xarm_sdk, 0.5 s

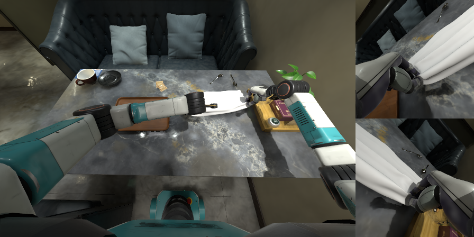R 551 -391 45, -1 1 -100, 98 19 -1, 0, tips 16 40 121, 24 56 121, 6 55 123, -8 29 64, -17 31 57. L 489 -50 46, 1 0 -100, -98 -19 -1, 0, tips 18 -43 120, 24 -56 122, 6 -53 122, -8 -29 64, -17 -31 57. Camera 115 1 563, 53 1 -85, 2 -100 0
right.set_servo_cartesian([551.3, -390.7, 45.2, -179.7, -0.5, 100.9])
right.set_gripper_position(0)
right.move_thumb(16.0, 40.4, 121.3)
right.move_index(23.5, 55.7, 121.4)
right.move_middle(5.7, 55.0, 122.8)
right.move_ring(-7.8, 28.7, 64.2)
right.move_little(-17.1, 30.9, 56.6)
left.set_servo_cartesian([489.1, -50.3, 45.8, -179.5, 0.0, -79.2])
left.set_gripper_position(0)
left.move_thumb(17.8, -43.4, 120.1)
left.move_index(23.9, -56.4, 121.6)
left.move_middle(6.3, -52.7, 122.4)
left.move_ring(-7.7, -29.2, 64.1)
left.move_little(-17.3, -30.7, 56.9)

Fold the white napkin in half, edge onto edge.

right.set_servo_cartesian([561.3, -389.1, 74.8, -180.5, -0.4, 99.5])
right.move_thumb(16.4, 51.9, 117.0)
right.move_index(22.1, 48.7, 119.4)
right.move_middle(5.3, 48.8, 120.0)
right.move_ring(-8.0, 28.6, 63.2)
right.move_little(-16.3, 31.0, 57.2)
left.set_servo_cartesian([502.1, -48.5, 77.1, -178.8, 0.0, -80.4])
left.move_thumb(16.5, -52.1, 117.1)
left.move_index(22.3, -49.1, 119.8)
left.move_middle(5.8, -47.0, 119.4)
left.move_ring(-7.9, -29.4, 63.5)
left.move_little(-16.7, -30.7, 57.5)
